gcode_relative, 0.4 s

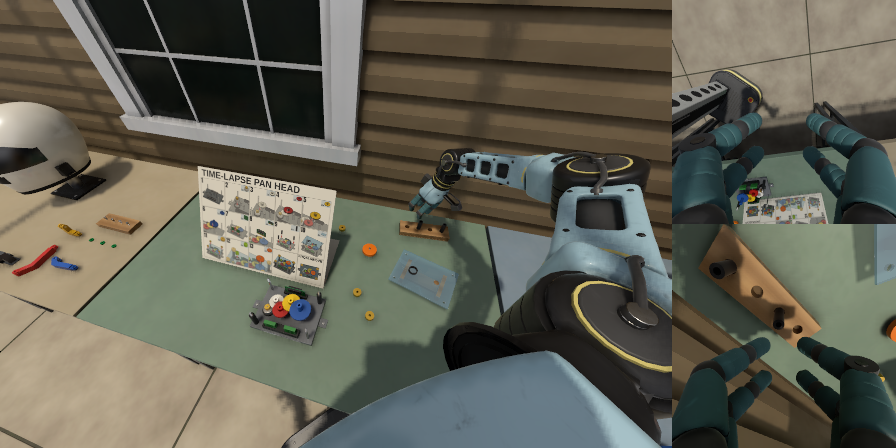R 478 -575 105, 23 3 -97, -10 99 1, 24, tips 19 -20 131, 19 20 131, -19 20 131, -19 -20 131. L 236 471 372, 0 0 -100, 82 57 0, 40, tips 19 28 131, 19 -28 131, -19 -28 131, -19 27 131. Base. Head -30 48. Camera 121 -40 676, 58 -33 -74, -50 -87 0

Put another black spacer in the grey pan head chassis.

T1 G91 G1 X0.2 Y-0.6 Z-0.6 A0.2 B-0.3 C-0.3 S23.7
T2 G91 G1 X-0.4 Y0.1 Z0.0 A0.0 B0.0 C0.0 S40.4
